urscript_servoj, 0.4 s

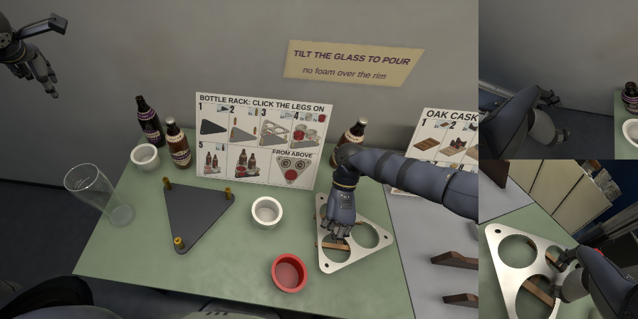R joints 62 35 -99 74 97 -90 -147, 417 -235 915, 0 4 -100, -100 -10 0, 38, tips 15 27 124, 21 81 125, 4 79 125, -10 38 82, -23 46 80. L joints 89 81 -85 99 54 -77 61, 531 547 1233, 0 8 -100, -75 -66 -5, 42, tips 15 -19 125, 24 -75 125, 6 -75 125, -10 -40 66, -22 -39 60. Torso joints 897. Base. Head 9 54. Camera 122 11 1598, 57 9 -81, 15 -99 0
servoj([1.0899, 0.6071, -1.7192, 1.2996, 1.6940, -1.5731, -2.5604]) # right
rq_move(154) # right
set_thumb([0.015, 0.027, 0.124]) # right
set_index([0.021, 0.081, 0.125]) # right
set_middle([0.004, 0.079, 0.125]) # right
set_ring([-0.010, 0.038, 0.082]) # right
set_little([-0.023, 0.046, 0.080]) # right
servoj([1.5543, 1.4145, -1.4750, 1.7200, 0.9463, -1.3361, 1.0591]) # left
rq_move(145) # left
set_thumb([0.015, -0.019, 0.125]) # left
set_index([0.024, -0.075, 0.125]) # left
set_middle([0.006, -0.075, 0.125]) # left
set_ring([-0.010, -0.040, 0.066]) # left
set_little([-0.022, -0.039, 0.060]) # left
set_torso([0.897])
set_base([0.000, 0.000, 0.0000])
set_head([0.1542, 0.9497])

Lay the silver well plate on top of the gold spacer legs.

servoj([1.0655, 0.5960, -1.7241, 1.2642, 1.6778, -1.5560, -2.5912]) # right
rq_move(155) # right
set_thumb([0.015, 0.028, 0.124]) # right
set_index([0.021, 0.082, 0.125]) # right
set_ring([-0.010, 0.037, 0.088]) # right
set_little([-0.024, 0.049, 0.086]) # right
rq_move(146) # left
set_thumb([0.016, -0.019, 0.125]) # left
set_index([0.024, -0.074, 0.125]) # left
set_ring([-0.010, -0.040, 0.067]) # left
set_little([-0.021, -0.039, 0.059]) # left
set_base([0.000, 0.000, -0.0003])
